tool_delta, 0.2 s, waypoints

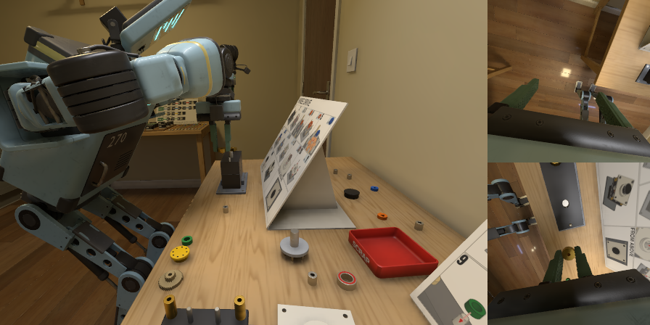R -67 146 605, 0 100 0, 100 0 -6, 23. L -63 49 1125, 0 100 0, -5 0 -100, 110. Base. Camera 297, -1 30 95, 100 5 0

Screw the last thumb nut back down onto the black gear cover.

R526509499500500500494 L500500500 B500500500
